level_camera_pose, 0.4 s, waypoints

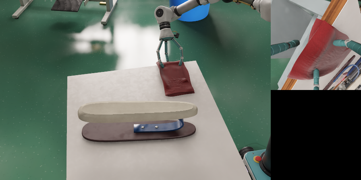R 139 1147 1507, 10 70 -70, 10 -71 -70, 93, tips 0 -51 199, 46 28 200, -46 28 200. Base. Camera 1142, -3 66 75, 100 5 0
R535787627510570430510429430093t500500500i500500500m500500500 B500500500

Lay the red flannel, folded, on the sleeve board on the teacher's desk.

R535787628510571430510429430076i498492499m502492499
